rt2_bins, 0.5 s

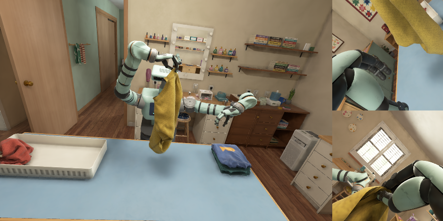R 475 23 1397, -1 63 -78, -1 78 63, 0, tips 17 40 102, 18 47 106, 6 40 102. L 515 318 1135, 10 -27 -96, -35 89 -29, 52, tips 12 -7 104, 18 -72 105, 3 -72 105. Base. Camera 1236 -79 1514, -91 10 -41, 6 99 11

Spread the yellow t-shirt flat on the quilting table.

0 94 152 124 116 127 128 255 128 128 128 128 128 128 128 128 128 138 108 140 147 136 121 90 128 128 128 128 128 128 128 128 128 128 128 128
